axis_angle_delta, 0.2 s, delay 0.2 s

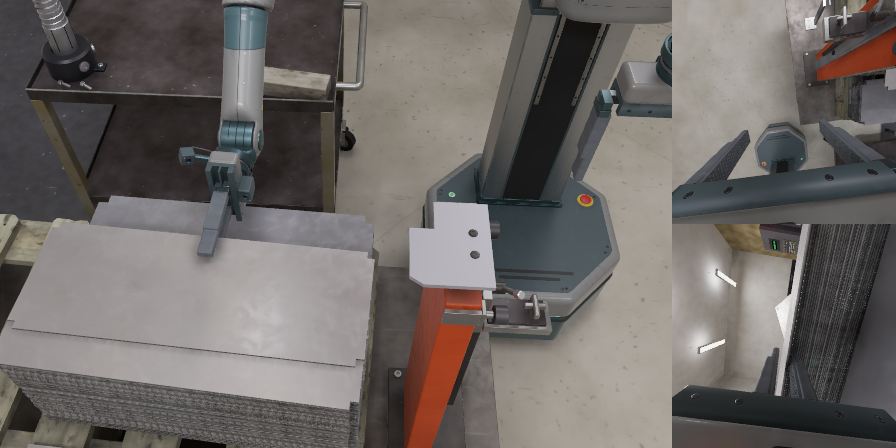R 633 -716 354, 100 -5 0, 0 0 -100, 18. L 593 -115 547, 0 0 -100, 0 -100 0, 128. Camera 1197 -477 1195, -60 -4 -80, -6 100 0

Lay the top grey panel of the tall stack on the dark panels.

right position: 0.4 -0.1 0.0; rotation: -0.48 0.58 -0.65 0.2
left position: 0.0 0.0 0.0; rotation: -0.78 -0.62 0.07 0.1
